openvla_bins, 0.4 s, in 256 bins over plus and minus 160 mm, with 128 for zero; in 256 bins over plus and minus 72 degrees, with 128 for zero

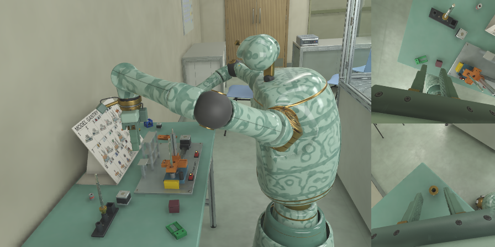R 117 -21 1779, 45 55 70, 75 19 -63, 46. L -153 64 959, 7 92 38, -3 -38 93, 28. Base. Camera 704, -8 -92 -37

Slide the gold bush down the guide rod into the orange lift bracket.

132 133 134 128 128 128 108 128 128 128 128 128 128 65 128 128 128
